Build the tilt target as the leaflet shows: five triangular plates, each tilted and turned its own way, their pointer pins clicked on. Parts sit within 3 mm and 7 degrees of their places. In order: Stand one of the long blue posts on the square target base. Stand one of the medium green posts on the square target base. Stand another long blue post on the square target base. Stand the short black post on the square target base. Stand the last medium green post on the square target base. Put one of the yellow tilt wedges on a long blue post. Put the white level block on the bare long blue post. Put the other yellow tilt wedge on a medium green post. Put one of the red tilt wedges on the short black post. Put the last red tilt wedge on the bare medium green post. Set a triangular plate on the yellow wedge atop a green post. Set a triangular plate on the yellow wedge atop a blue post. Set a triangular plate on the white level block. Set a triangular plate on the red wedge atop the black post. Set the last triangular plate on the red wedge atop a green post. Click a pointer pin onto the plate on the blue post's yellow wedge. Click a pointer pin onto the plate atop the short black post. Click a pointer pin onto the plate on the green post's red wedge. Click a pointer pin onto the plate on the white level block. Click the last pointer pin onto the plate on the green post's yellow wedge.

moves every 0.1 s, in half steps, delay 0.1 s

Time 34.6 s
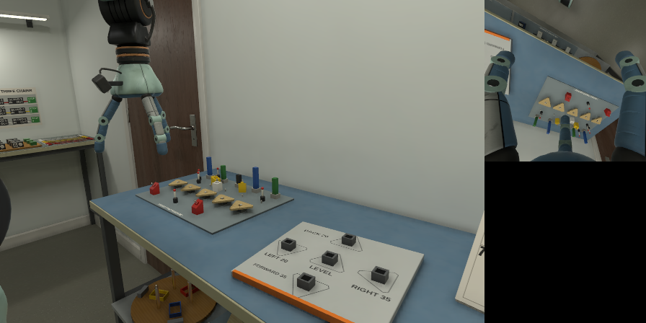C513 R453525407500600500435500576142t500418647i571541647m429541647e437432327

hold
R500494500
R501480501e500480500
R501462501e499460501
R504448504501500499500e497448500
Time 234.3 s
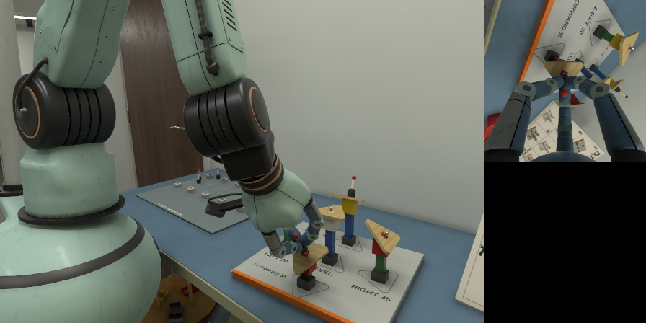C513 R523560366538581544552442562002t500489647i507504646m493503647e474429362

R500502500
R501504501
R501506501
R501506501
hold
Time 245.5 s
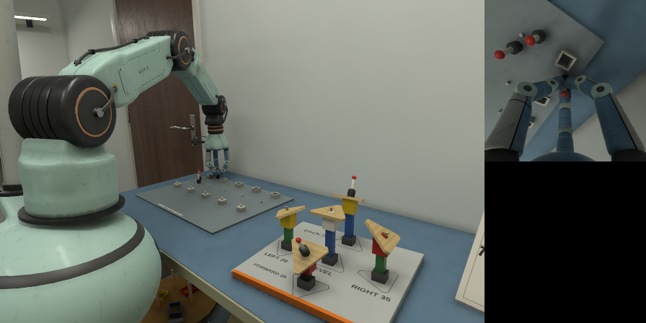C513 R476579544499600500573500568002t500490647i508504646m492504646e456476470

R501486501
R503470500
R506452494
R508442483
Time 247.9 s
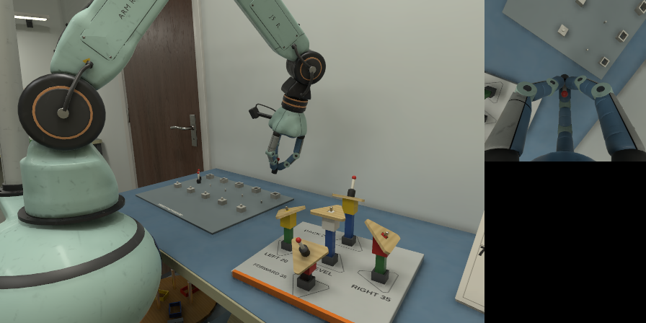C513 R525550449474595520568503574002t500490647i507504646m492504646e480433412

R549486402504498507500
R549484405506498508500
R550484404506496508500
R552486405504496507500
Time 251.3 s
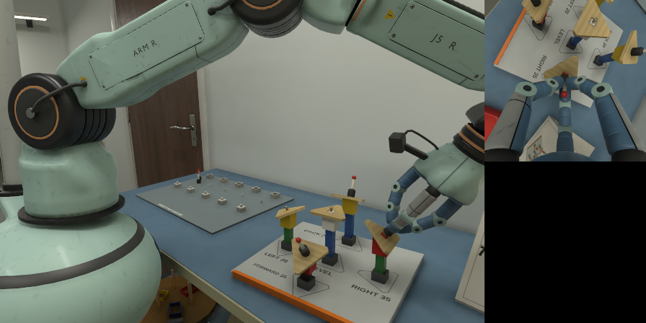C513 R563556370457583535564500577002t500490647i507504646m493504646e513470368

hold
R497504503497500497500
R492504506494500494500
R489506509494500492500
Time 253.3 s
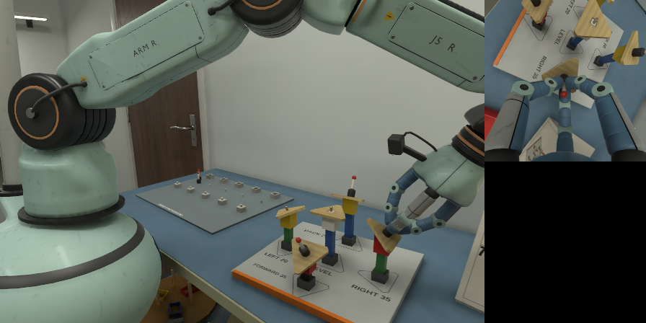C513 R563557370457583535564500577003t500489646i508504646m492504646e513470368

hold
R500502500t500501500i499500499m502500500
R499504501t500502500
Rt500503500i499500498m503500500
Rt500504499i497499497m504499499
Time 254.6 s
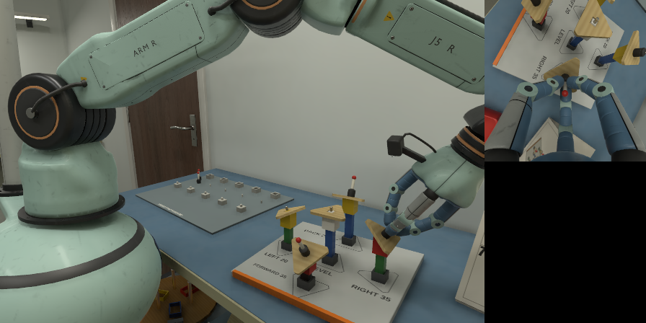C513 R563557371457583535564500577006t500489648i509506646m491506648e513470368

Ri510505501
Rt500492500m491504500
Rt500498500m496501500
R499498499
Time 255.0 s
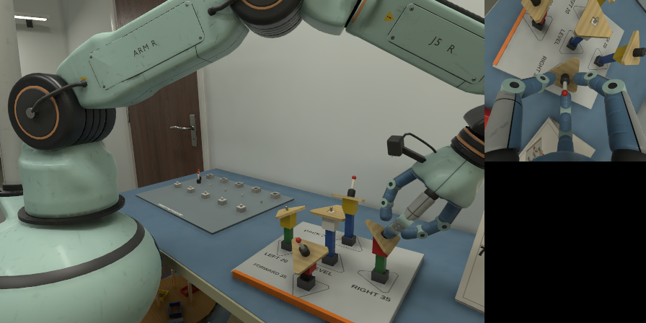C513 R563557371457583535564500577031t500476647i520511646m480512647e513470368

R497494497
hold
hold
hold
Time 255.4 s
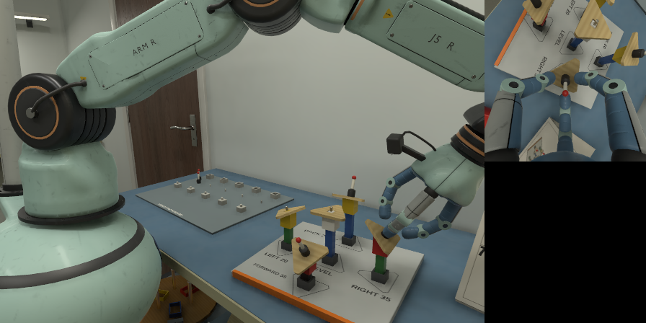C513 R563557370457583535564500577032t500475647i520512647m479512647e513469368

Rt500512500i490494500m510494500
Rt500515500i491495501m509495501
Ri491495501m509495501
Ri493496499m508495499
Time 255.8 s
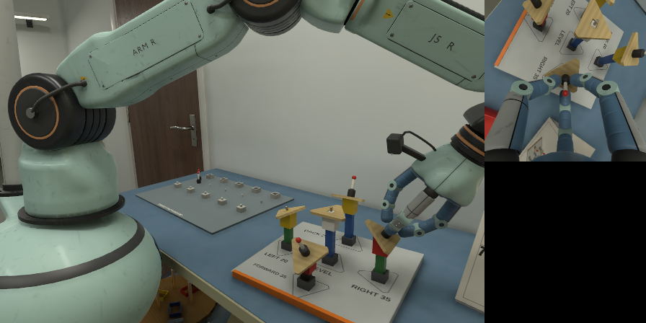C513 R563557370457583535564500577014t500487647i513508648m486508648e513469368

hold
hold
Ri497498499m504498499
Ri496498499m505498498
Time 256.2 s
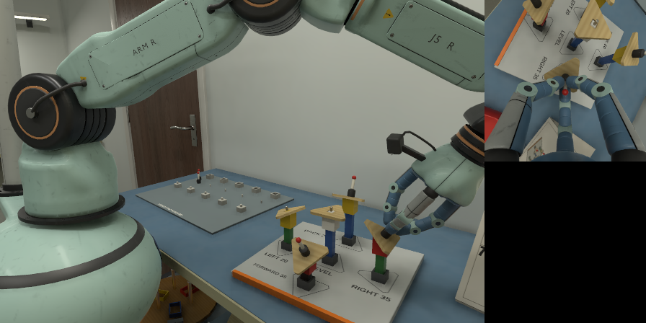C513 R563557370457583535564500577004t500490647i509505647m491505647e513469368

Ri494497498m507497497
Rt500501499i493497498m508497497
Ri493497497m509497496
Rt500503498i492497496m509497495
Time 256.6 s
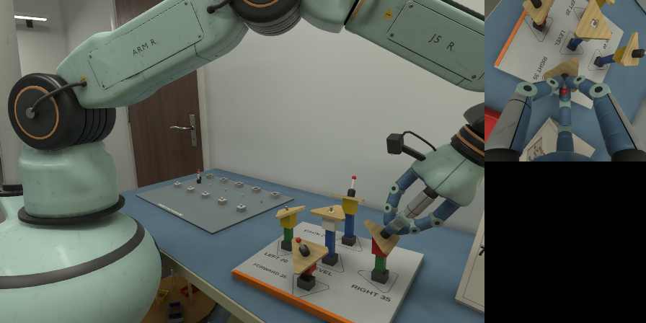C513 R563557370457583535564500577003t500489647i508504648m492504647e513469368

Rt500504498i492498495
R497498503497500497500
R494498506494500494500
R493500507494500492500
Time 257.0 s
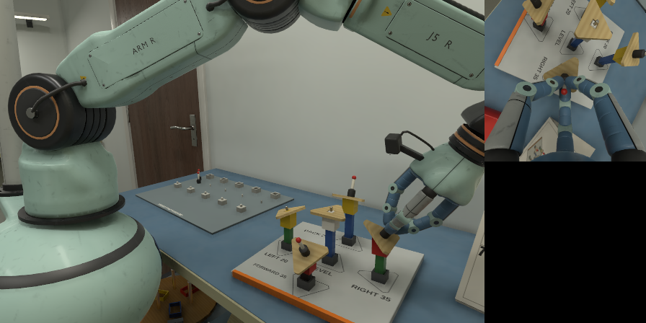C513 R562556371458584534564501577002t500489647i507504647m493504647e513468368

R490504507496500493500
R490506507496500496500
R492512509497500497500t500501500i499501500m500501500
R492512509499500499500
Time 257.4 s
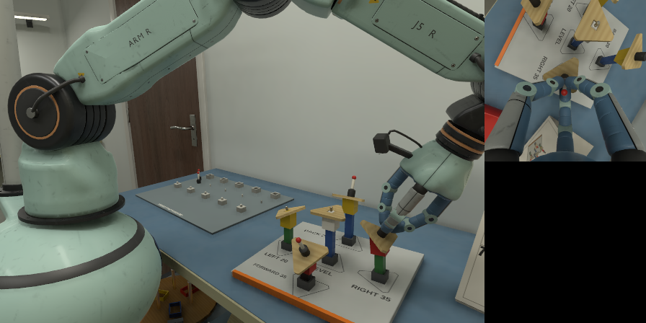C513 R561557372462587531564500577002t500490646i507504646m493504646e510463370

R492512506t500502501
Rt500503500i498500500m500501502
R496510504t500504499m502501502
R500508500504500507500t500504498i497498499m503500502
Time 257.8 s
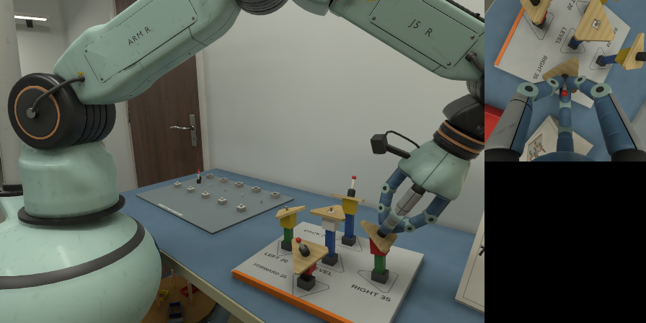C513 R561557372463588531564500577003t500490648i508505647m493504646e510462371

R506504497507500510500
R508500494507500510500t500500498i499497498m501498498
R507498493506500508500i498496498m501497497
R506494494504500504500t500500497i497495496m499497497
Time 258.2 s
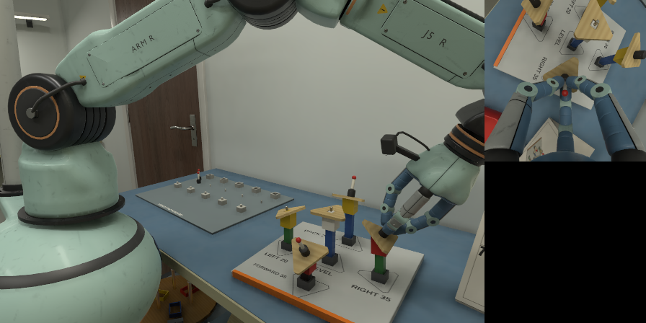C513 R562557371458584534564501577003t500489647i508505647m493505647e512467369

R504494499t500503497i496496496m501497496
Rt500505498i495497496m502498497
Rt500507499i495498498m504499498
R501500499
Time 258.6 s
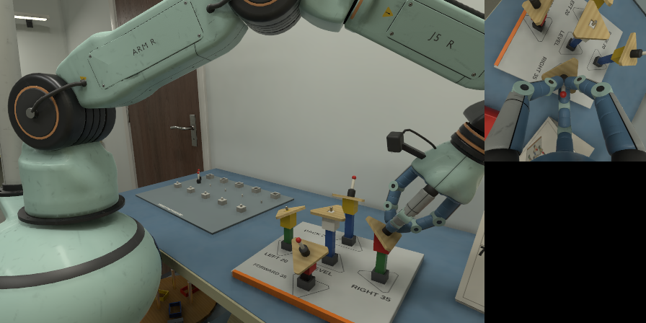C513 R563556371457583536564500577003t500489646i507503645m491503645e513469368

hold
hold
R497504500
R494506503
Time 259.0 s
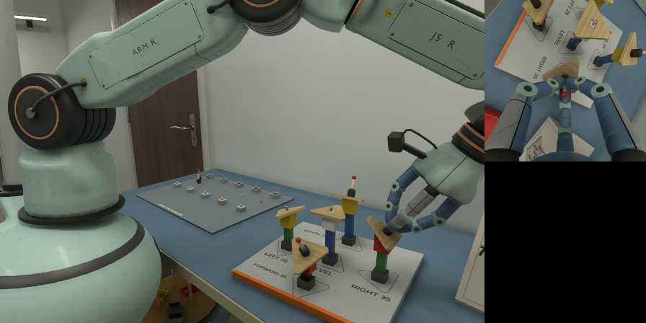C513 R563556370457583536564500577002t500490647i507505646m492505646e513469368

R497504503
hold
hold
hold
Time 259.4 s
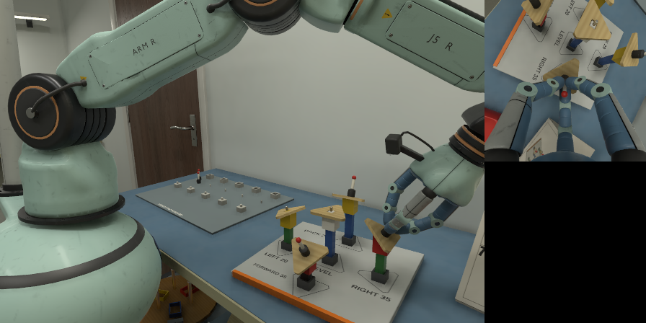C513 R562557371457583536564500577002t500490647i507505646m492505646e513469368

Rt500499500i500499500m501500500
Rt500501500i499500500m501500500
R500502500t500498500i502501500m498501500
Rt500496500i504502500m496502500
R500500500t500489500i511506500m490505500
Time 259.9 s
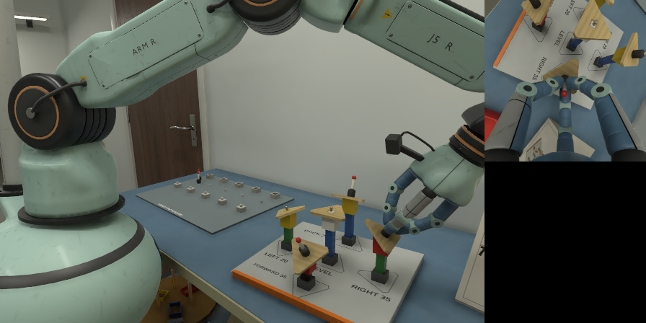C513 R562557371457583536564500577004t500489647i508505647m491505646e513469368

Rt500487500i512507500m489506501
Rt500491500
hold
R500498500i502501500
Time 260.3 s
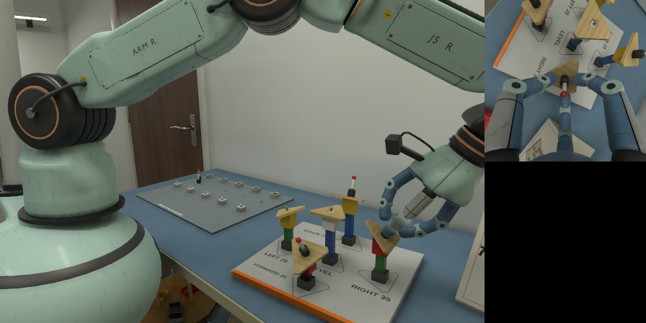C513 R562557371457583536564500577029t500476647i519511646m481511647e513469368

R500486500i501500500
R500470503
R493452510
R485442521500498500500
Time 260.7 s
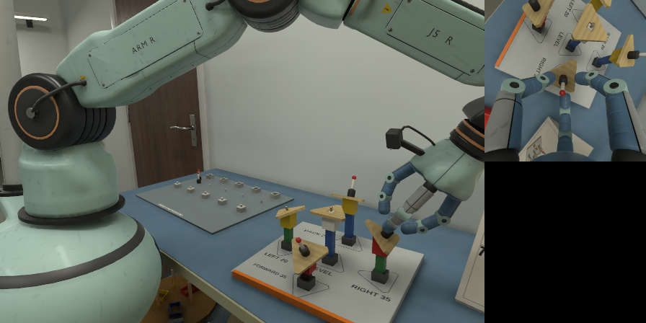C513 R563554371457583535564500577032t500476647i521512647m479512647e512467369

R466452548500496497500
R451468575500494494500
R441486588500490492500
R440500589500488489500
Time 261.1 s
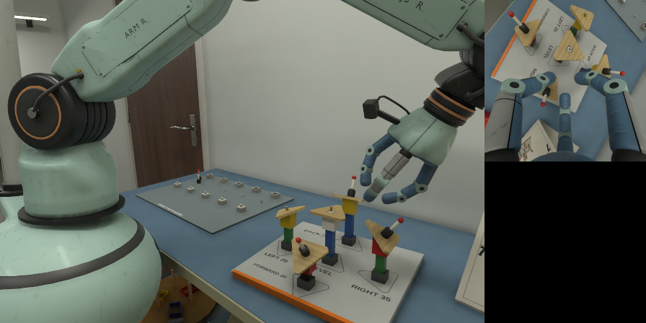C513 R556544381458584534562499579032t500476647i521512647m479512647e505454375

R440506589501486487500
R440508587501486487500
R438510588499486487500
R438512591499486487500
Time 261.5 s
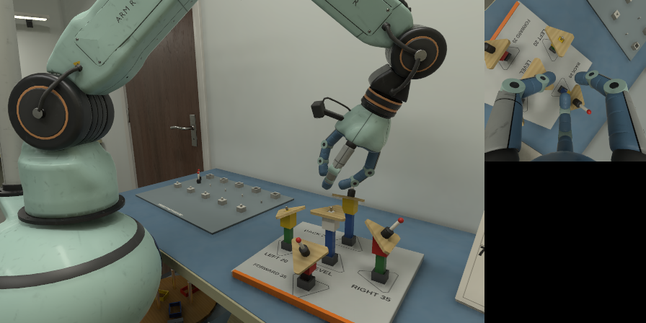C513 R543545400463588530553493584032t500476647i521512647m479512647e495441386

R437512592499484487500
R438510591500484489500
R440510589500486489500
R440512589499486487500
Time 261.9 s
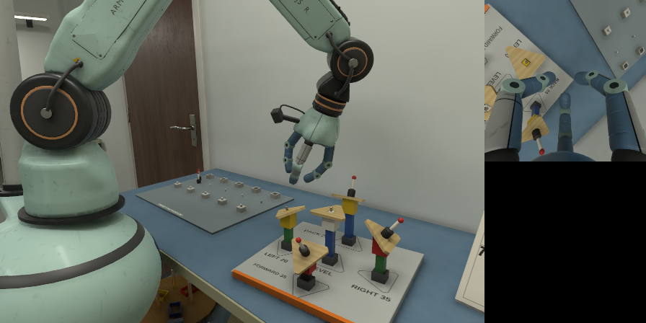C513 R530548420468591525542490590032t500476647i521512647m479512647e485433397

R440514592499484487500
R442514595500484489500
R442514592500484489500
R441514588499486490500
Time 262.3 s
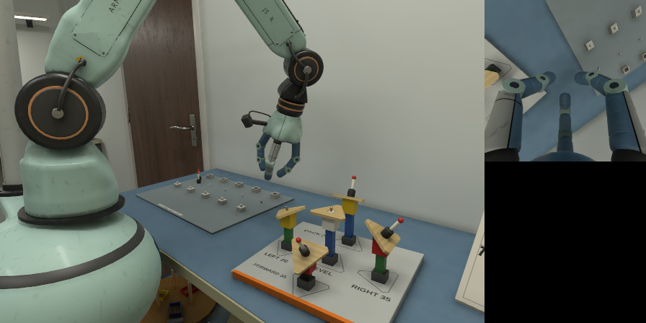C513 R517551440474595520531488594032t500476647i521512647m479512647e476429407

R440514589499486490500
R441514591497484489500
R441514591497484489500
R442510589499484490500
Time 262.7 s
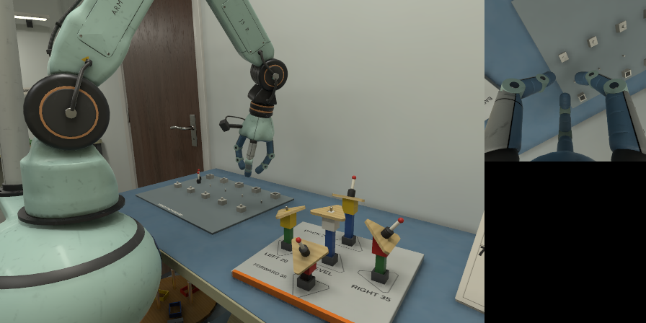C513 R504554460480597515518489598032t500476647i521512647m479512647e470429416

R440510589499484490500
R437512589499484490500
R437514592497484492500
R438516594496484490500
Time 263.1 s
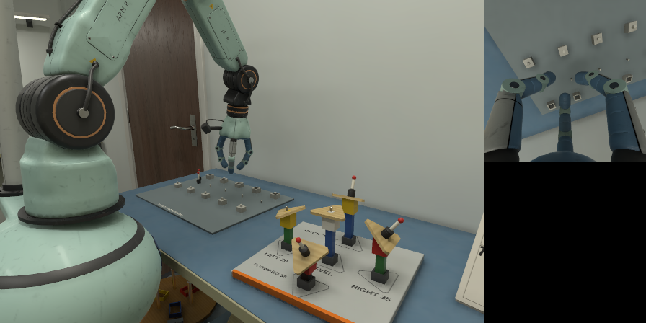C513 R491557479487599511505490599032t500476647i521512647m479512647e464430427

R438516594496484490500
R438514594497484492500
R440514592497484492500
R440514592494484492500
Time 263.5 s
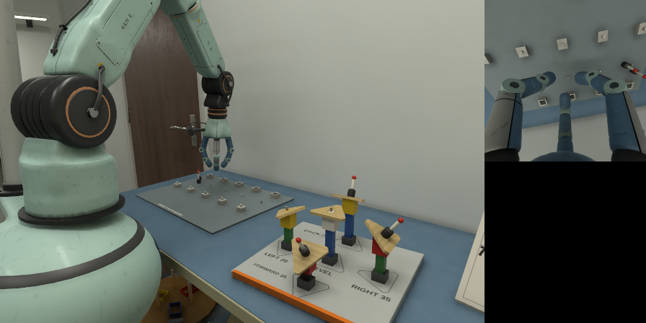C513 R478560499493600505493494600032t500476647i521512647m479512647e457436440

R440514592496484493500
R442514592497486494500
R447516585497490494500
R452518574499494496500
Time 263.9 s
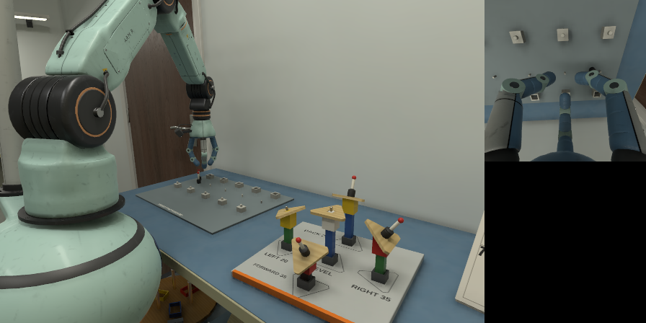C513 R466563520498600501481499598032t500476647i521512647m479512647e450446454

R466526551
R483530528
R494522511
hold
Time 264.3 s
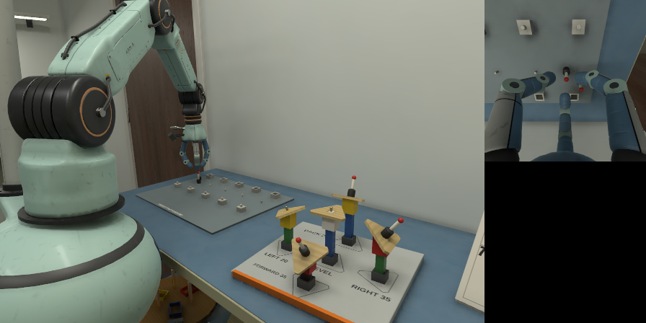C513 R458568531500600499478501598032t500476647i521512647m479512647e446455462

R499502499500498500500
hold
hold
R503506500
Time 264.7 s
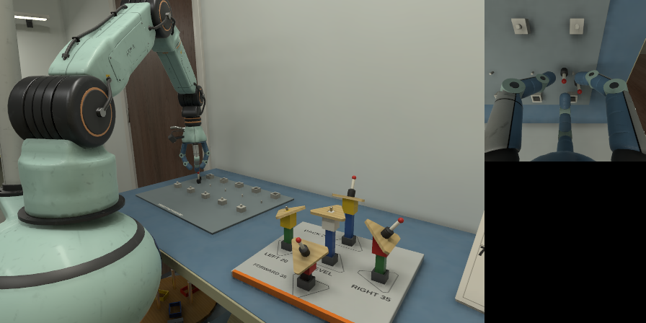C513 R458570532500600499478501597032t500476647i521512647m479512647e446456462

R506516500
R507528501
R506536503
R501536501
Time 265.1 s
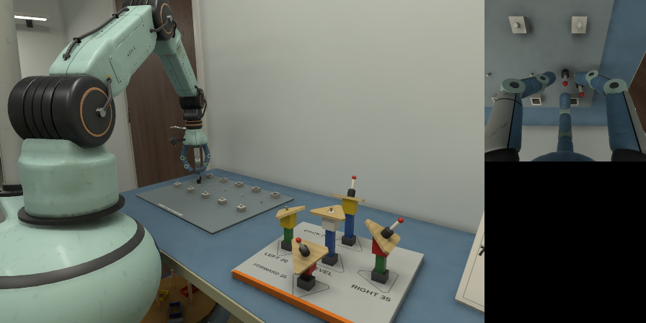C513 R459573532500600499478501597032t500476647i521512647m479512647e447458464

R500528500
R500514500
R500506500
hold
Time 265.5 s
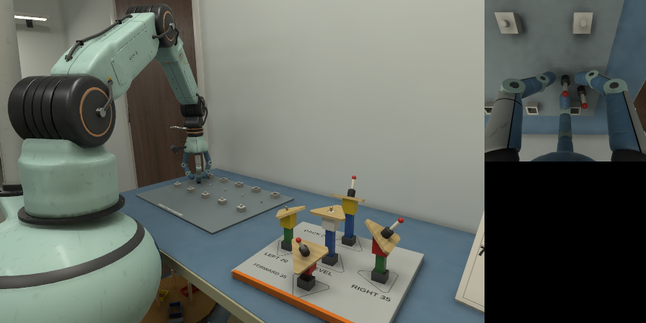C513 R459579532500600499478501597032t500476647i521512647m479512647e447462466

hold
Rt500509500i493496500m507496500
Rt500515500i491495501m509495501
Ri491495501m509495501
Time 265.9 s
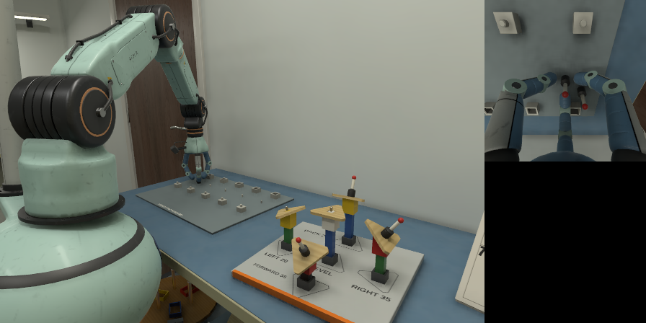C513 R459579532500600499478501597025t500480647i518511647m482510647e447462466

Ri491494499m510495499
Ri493496499
hold
Ri496498499m504498498
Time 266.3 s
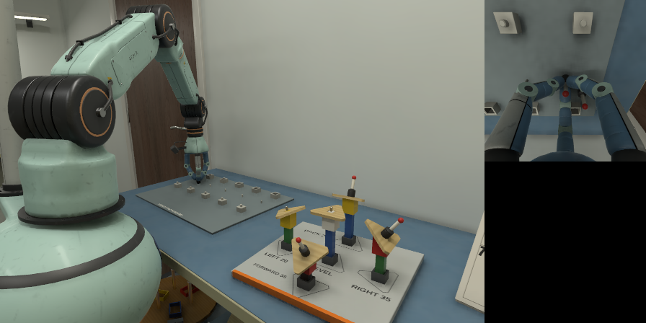C513 R459579532500600499478500597004t500490647i509505647m491505647e447462466

Rt500500499i495498498m505497498
R500500500t500500498i493497497m507496497
Rt500501498i492497497m508496497
Rt500502498i492497496m508496496
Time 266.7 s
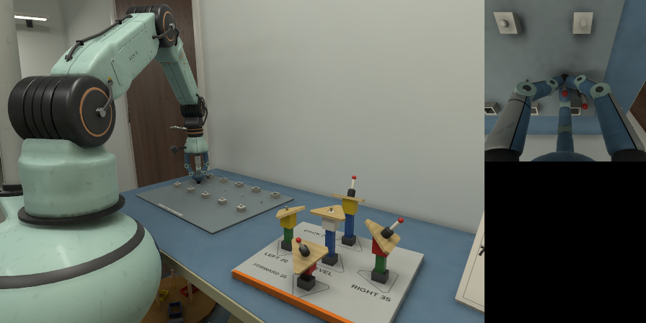C513 R459579532500600499478501597003t500489646i508504647m492504647e447462466

Rt500504499i491497496m509497495
R500498500
R500484500
R500470497
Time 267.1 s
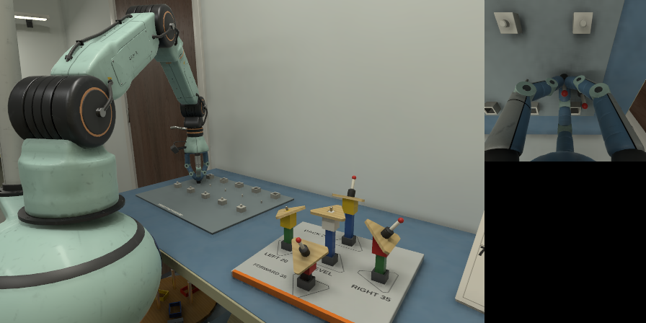C513 R459578532500600499478501597002t500489647i507503647m493503647e447461466

R503458494
R508454489t500502500i499501499m501501499
R524460462i499501498m501502499
R541470436t500503500
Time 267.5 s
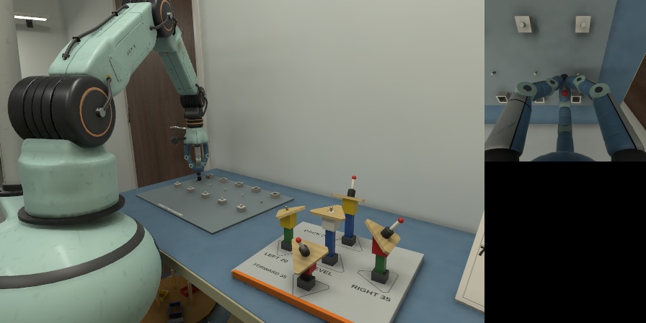C513 R460570530500600500478500597003t500490647i508504647m492504647e447456462

R551478418500498500500t500503499i497500497m503500498
R556484409i496499498m505498498
R556486406500498500500t500502498i495497498m506497498
R555486405500498500500
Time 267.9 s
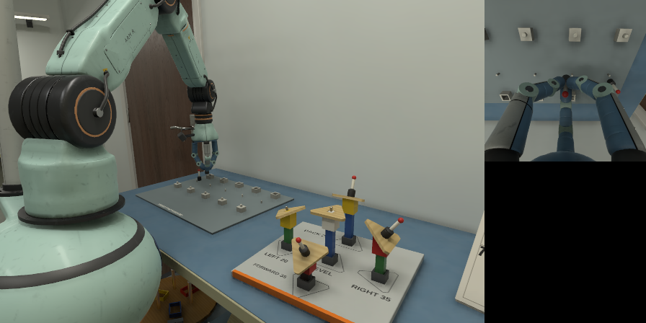C513 R471565512500600500477499597003t500491647i508506646m492506647e452445452

R553482404500498500500
R555480405499496499500
R556482404
R556484406500498500500
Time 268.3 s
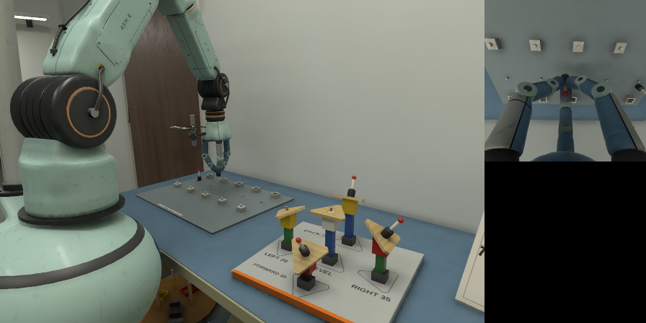C513 R483561491500600501474499597003t500490646i508505647m493505647e457435439

R555484408500498500500
R552482408
R552480405499496499500
R552480405
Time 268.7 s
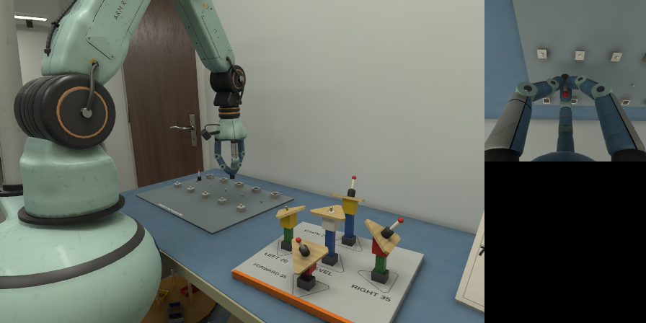C513 R494558470500600502473498596003t500490646i508505647m493505647e460429426

R555482405
R556486406497498500500
R556486406499496499500
R556484406
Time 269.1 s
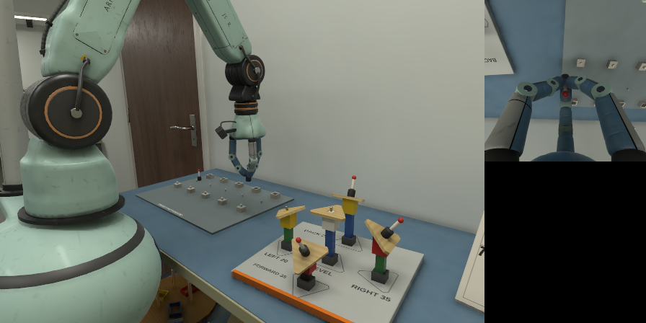C513 R506554449500600502471498596003t500490646i508505647m493505647e462425415

R556480406499498499500
R555480408499498501500
R558480405500496500500
R559482406
